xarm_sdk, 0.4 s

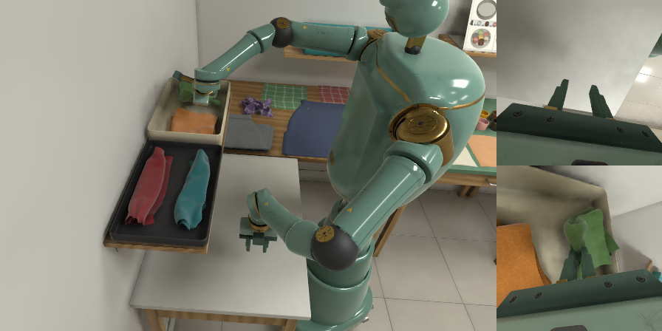R 614 -207 377, 28 -66 -70, 0 -72 69, 10. L 371 233 115, 0 0 -100, -100 1 0, 41. Base. Camera 416 849 1028, 0 -74 -68, -100 -5 5
right.set_servo_cartesian([614.4, -206.8, 377.1, 135.3, -11.6, 11.4])
right.set_gripper_position(74)
left.set_servo_cartesian([371.2, 233.0, 114.7, 179.9, -0.2, -90.5])
left.set_gripper_position(313)
base.move(0.0, 0.0, 0.0)

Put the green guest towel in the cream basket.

right.set_servo_cartesian([615.4, -189.5, 370.6, 135.7, -11.7, 11.3])
right.set_gripper_position(55)
base.move(0.2, 0.0, 0.0)
